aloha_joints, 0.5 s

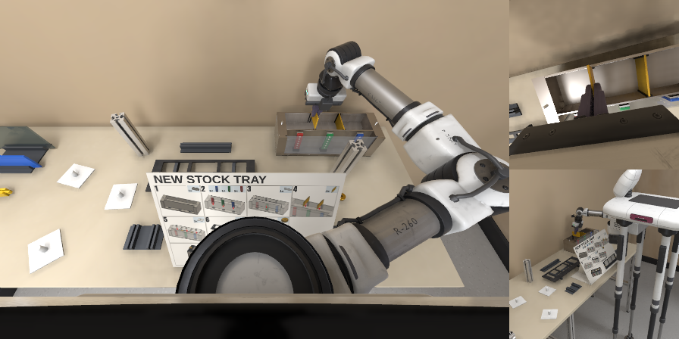R joints 73 94 -87 98 -93 79 26, 780 -214 143, 26 -1 -96, -1 -100 0, 3. Torso joints 686. Base. Head 0 57. Camera 240 0 614, 54 0 -84, 0 -100 0
[1.270, 1.634, -1.522, 1.702, -1.621, 1.373, 0.459, 0.03, 0.686, 0.000, 0.000, 0.000, 0.000, 1.001]

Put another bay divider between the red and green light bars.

[1.311, 1.612, -1.525, 1.761, -1.676, 1.311, 0.485, 0.00, 0.686, 0.000, 0.000, 0.000, 0.001, 1.000]
